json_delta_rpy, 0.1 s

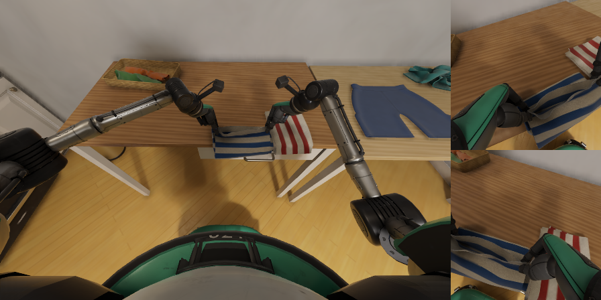R 503 -164 871, -30 39 -87, 94 0 -33, 0, tips 14 37 126, 17 51 126, 7 45 63, -10 43 56, -22 42 51. L 494 33 868, -30 -38 -88, -95 0 32, 0, tips 14 -41 126, 16 -54 126, 6 -45 63, -10 -43 56, -22 -42 51. Base. Head 0 52. Camera 113 0 1316, 54 0 -84, 0 -100 0

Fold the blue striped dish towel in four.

{"right": {"position": {"x": 5.9, "y": 3.2, "z": -4.1}, "rotation": {"roll": -0.5, "pitch": -1.6, "yaw": 0.3}}, "left": {"position": {"x": 1.6, "y": 3.3, "z": -3.8}, "rotation": {"roll": 0.0, "pitch": -1.7, "yaw": 0.0}}}
